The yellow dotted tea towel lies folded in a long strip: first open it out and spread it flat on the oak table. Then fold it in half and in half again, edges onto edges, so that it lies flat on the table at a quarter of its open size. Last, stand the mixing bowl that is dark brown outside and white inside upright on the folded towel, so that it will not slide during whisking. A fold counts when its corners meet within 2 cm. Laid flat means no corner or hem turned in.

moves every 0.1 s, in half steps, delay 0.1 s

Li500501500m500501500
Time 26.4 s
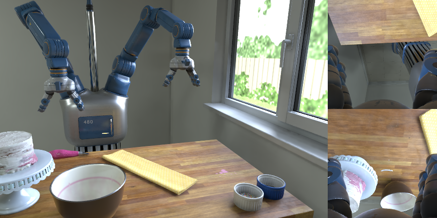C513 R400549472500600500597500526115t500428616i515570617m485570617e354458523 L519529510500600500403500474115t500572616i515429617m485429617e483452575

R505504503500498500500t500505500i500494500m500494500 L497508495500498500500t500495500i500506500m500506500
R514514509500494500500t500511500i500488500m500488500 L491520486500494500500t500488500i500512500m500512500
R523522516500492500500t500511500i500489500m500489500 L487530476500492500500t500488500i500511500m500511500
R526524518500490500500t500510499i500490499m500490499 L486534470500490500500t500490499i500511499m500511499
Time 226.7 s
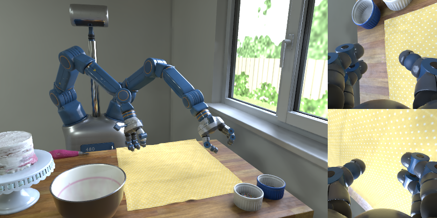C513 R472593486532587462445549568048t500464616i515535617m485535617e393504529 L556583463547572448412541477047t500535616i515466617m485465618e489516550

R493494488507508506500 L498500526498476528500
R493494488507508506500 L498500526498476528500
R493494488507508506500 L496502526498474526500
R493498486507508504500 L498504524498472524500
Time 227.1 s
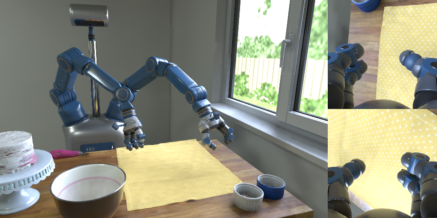C513 R470592483526590465447543573048t500464616i515535617m485535617e392506526 L555584469539580454411521460048t500536616i515466617m485465618e491515553

R493500486507510504500 L499504522499470520500
R493500486509508506500 L499506522499468520500
R494500488509508506500 L499508522499468520500
R494502488507508504500 L499508522502468519500
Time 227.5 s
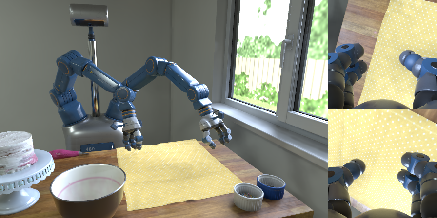C513 R469592480520593470451536579048t500464616i515535617m485535617e393509524 L555585473535586462420507440048t500536616i515466617m485465618e491515552

R493502488507508504500 L499508522502470519500
R493502486509508504500 L499508522502470519500
R495502486509508504500 L498510524502468519500
R494502488507508504500 L499508522500468518500
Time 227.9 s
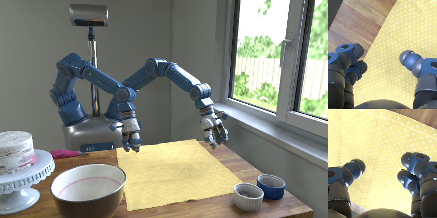C513 R467593477515596475455530584048t500464616i515535617m485535617e393513522 L555587478530591471436497423048t500536616i515466617m485465618e491516551

R493502488507508504500 L499506522500468518500
R493500488507508506500 L499508522501468521500
R493502488509508506500 L499508522501468521500
R494504488509508504500 L501510523502468519500
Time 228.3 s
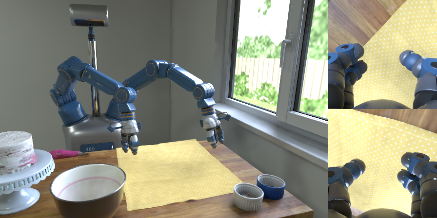C513 R466593474510597480459523588048t500464616i515535617m485535617e395517520 L554589483523595478458489410048t500536616i515466617m485465618e492518551

R495504486509508504500 L501510523502468517500
R494504488509508504500 L500512518505468515500
R494506490509508504500 L498514516507468516500
R494508490509508504500 L498514516509466514500
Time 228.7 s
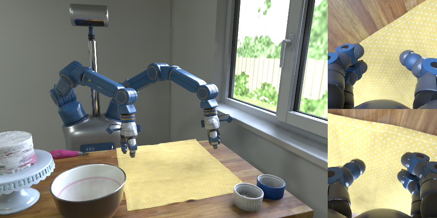C513 R465594471506599486464515592048t500464616i515535617m485535617e397522518 L554592487515598485483488402048t500536616i515466617m485465618e493522550

R496508491512508503500 L500514516509466514500
R496506491510508502500 L500514516507470514500
R496506491509508504500 L501512515506472512500
R497506493507506504500 L499510512506474510500
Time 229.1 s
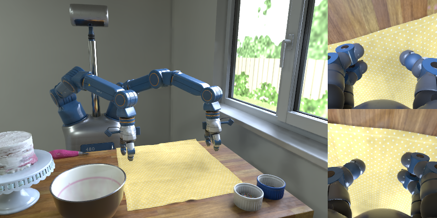C513 R464596469503600494470507595048t500464616i515535617m485535617e399528517 L555595490507600494508493401048t500536616i515466617m485465618e495529548

R497504495506506501500 L499510512506478510500
R497504495506504501500 L500508510504482507500
R497502497505504503500 L499506506503486505500
R498502500 L499502504
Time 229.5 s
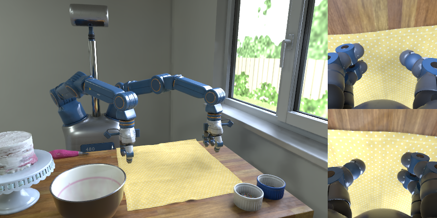C513 R463597468501600499473501596048t500464616i515535617m485535617e402534516 L555597492502600498524498403048t500536616i515466617m485465618e497535547

R500500500500500500500 L500500502501498502500
L500498502
hold
hold
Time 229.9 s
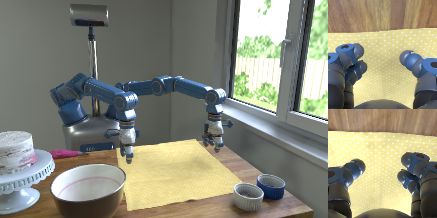C513 R463597467500600500474501596048t500464616i515535617m485535617e403535516 L555597493500600499527499404048t500536616i515466617m485465618e498538546

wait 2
R504500491495498497500 L502500490493498496500
R509500479487496495500 L503500478487494495500
R513500472483494492500 L503500470483492492500
R516502467479492491500 L504502464481490492500
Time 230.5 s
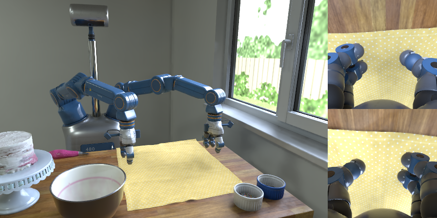C513 R464597465502600495472505596048t500464616i515535617m485535617e403535516 L555597490503600494528494404048t500536616i515466617m485465618e497536547

R517504461478490491500 L506502458479488491500
R520502457474490490500 L507502454476488488500
R521504454472490487500 L507504452474486488500
R521504454470490487500 L507502450472486487500
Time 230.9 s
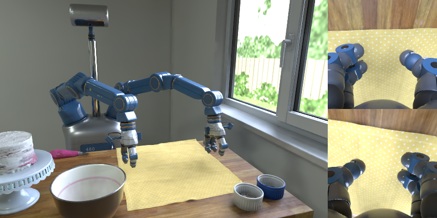C513 R468598457510597479467523591048t500464616i515535617m485535617e402534516 L556598482511597480535477409048t500536616i515466617m485465618e496532546

R522504452470490487500 L506502450472486487500
R523502452470488487500 L506502450474486488500
R521502456472488487500 L507504454476486488500
R518504459476490490500 L506506456476488488500
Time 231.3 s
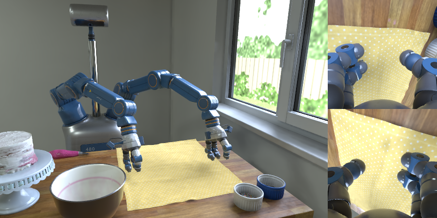C513 R473599446521589460463545581048t500464616i515535617m485535617e402535516 L557599471522590463541457420048t500536616i515466617m485465618e493530545

R515508462478492491500 L505506460480490489500
R516510465481494492500 L504510464483492492500
R514514468485494492500 L505516468485492492500
R510520474487496495500 L504520472487494495500
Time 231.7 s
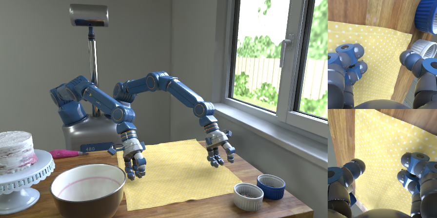C513 R477601438530580448462560570048t500464616i515535617m485535617e403539515 L559601462532582452543442431048t500536616i515466617m485465618e492533543

R507518479491498496500 L503518480491496496500
R505512487495498497500 L503512486
R501508494 L502508492e490518489
R500502498498500500500
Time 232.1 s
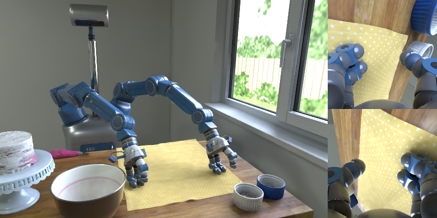C513 R478605433534575443462566565048t500464616i515535617m485535617e404545514 L559605457536577448544436437048t500536616i515466617m485465618e491538540

R500502498 L499500498
R503502495 L501500496
R504502491 L502500492
R503502488 L502500490
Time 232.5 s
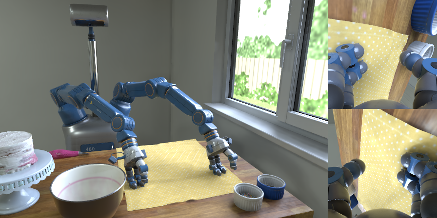C513 R479605432534575443462567564047t500464616i515534617m485534617e405547515 L560605456536577448544436437048t500536616i515466617m485465618e490540539

R502502490 L502500490
R502500492 L502498492
R501498494 L501498494
R500494498i500501501 L502494499
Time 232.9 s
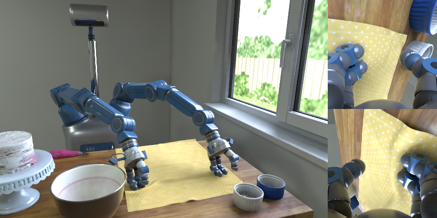C513 R479605430534575443462566564047t500464616i515534617m485534617e406552515 L560605454536577448544436436048t500536616i515466617m485465618e491544538

R500488500 L502486500
R499482504500500500500 L499480504
R494484515508502502500 L494484515505502503500
R488488526513506505500i500499499 L492490527513506507500
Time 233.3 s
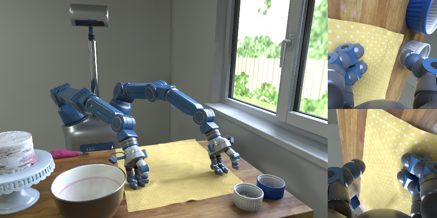C513 R479603430534575443462566565048t500464616i515535618m485534617e406551515 L560603454536577448544436436048t500536616i515466617m485465618e491543538

R484492535519508508500 L491494537519510508500
R482494541522508509500 L490494543521512509500
R479494546526510510500 L487494548522512511500
R476494552528510513500 L486494550526514512500
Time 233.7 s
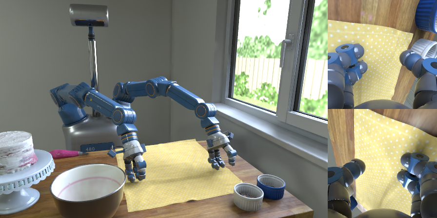C513 R476601437527583452462555574047t500464616i515534617m485534617e405545515 L559601461529585456543447427048t500536616i515466617m485465618e491539540

R475496554528510513500 L488496553528514513500
R475502554530512513500 L487500555528514513500
R476506552530512513500 L485504554526514512500
R476508552528510513500 L486508552526514512500
